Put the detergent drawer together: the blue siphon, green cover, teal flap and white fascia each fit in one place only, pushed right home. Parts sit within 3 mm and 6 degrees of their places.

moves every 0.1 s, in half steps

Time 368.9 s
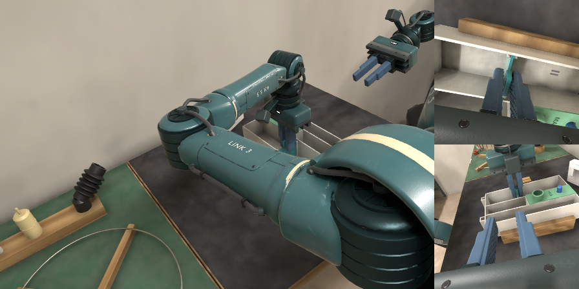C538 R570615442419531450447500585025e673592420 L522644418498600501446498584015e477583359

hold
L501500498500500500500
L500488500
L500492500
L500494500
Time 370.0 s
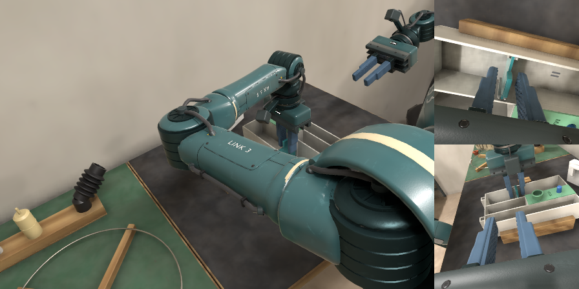C538 R570615442419531450447500585025e673592420 L522643417498600500446499584024e477583359

L501476498
L500472500
L499466502500498500500
L498462503500496500500
L492466505500494500500
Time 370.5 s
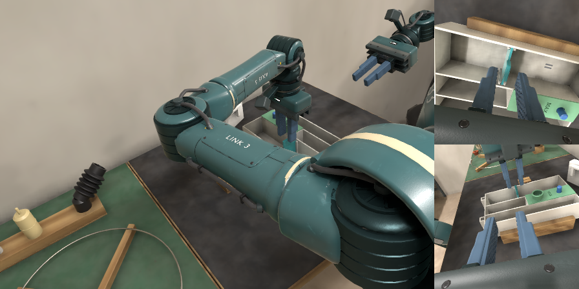C538 R570615442419531450447500585025e673592420 L522635418498600500444499583024e476579359

L487472508500492500500
L487480508498492499500
L491488506498494499500
L495496504
hold
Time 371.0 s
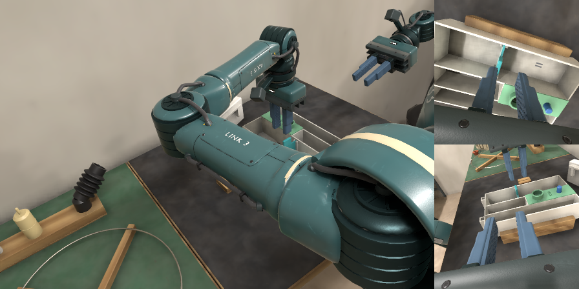C538 R570615442419531450447500585025e673592420 L520631419498600499440500580024e476577359

L500500500
hold
B501500500
B510500500
B524500500
B538500500
B545500500
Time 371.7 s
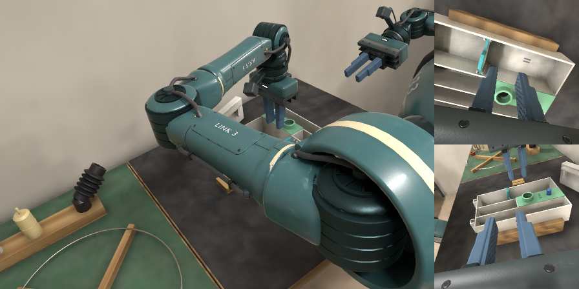C538 R565614450419531450448500585025e668592428 L515630427498600500440499580024e471577367

B543500500
B531500500
B514500500
hold
L502498497502500501500
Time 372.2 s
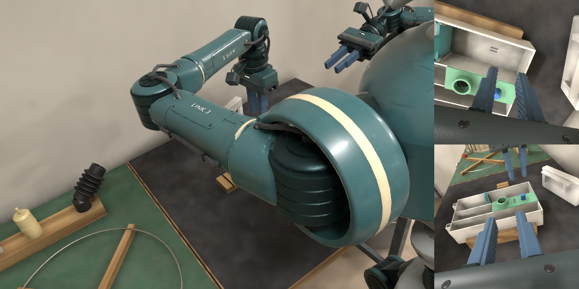C538 R558615462419531450447500585025e661592440 L508631439498600499440500580024e464577379

L500500500
hold
hold
hold
L494500506500498500534
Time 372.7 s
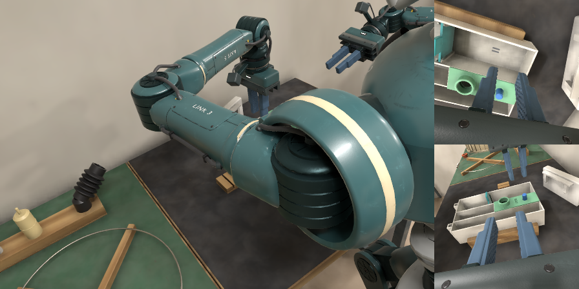C538 R558615461419531450447500585025e662592439 L508631439498600500440499580024e464577378

L484502514500496500500
L477502521500492500500
L471502526500490500500
L468502531500488500500
L467502533500486500500
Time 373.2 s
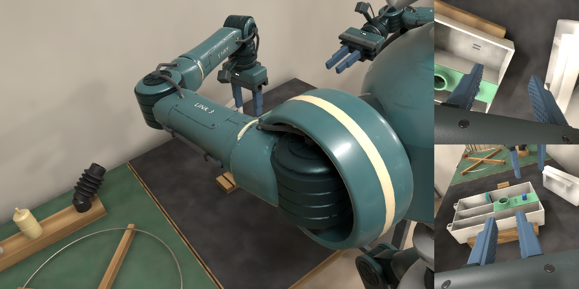C538 R558615461419531450447500585025e662592439 L502631445498600499434499575058e466577380

L465500535500486500500
L465500535502486501500
L467500536502488501500
L464502536502488501500
L467504536500488500500
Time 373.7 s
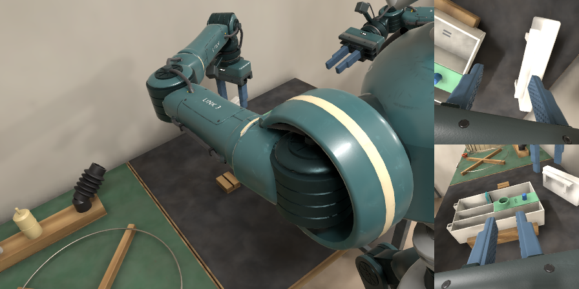C538 R558615461419531450447500585025e662592439 L491631455498600499424499565058e470576383

L469506537500490500500
L474510533502492501500
L478512524502494501500
L484512518500496500500
L490508512500496500500
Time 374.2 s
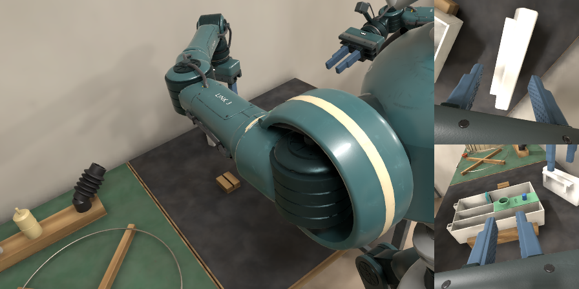C538 R558615461419531450447500585025e662592439 L485634462499600499420500560058e478577388

L496506507
hold
L500500500
hold
L500500500500500500488
L500504500
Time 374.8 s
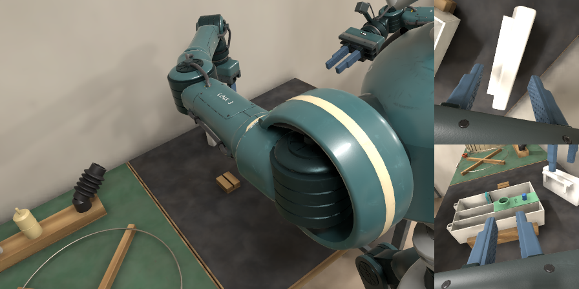C538 R558615461419531450447500585025e662592439 L485635463498600499420499559053e479578389

L502510501
L503516499
L501518498
L499520497
L500520500
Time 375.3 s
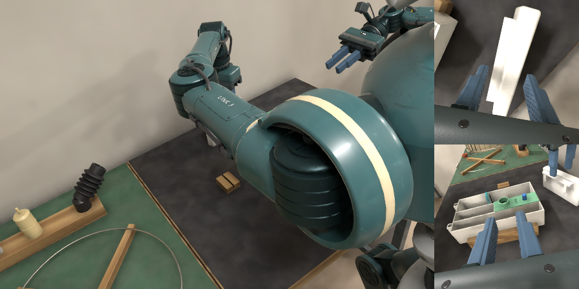C538 R558615461419531450447500585025e662592439 L485639463498600499420499559046e479580389

L500520500
L500518500
L500512500
L502508501
hold
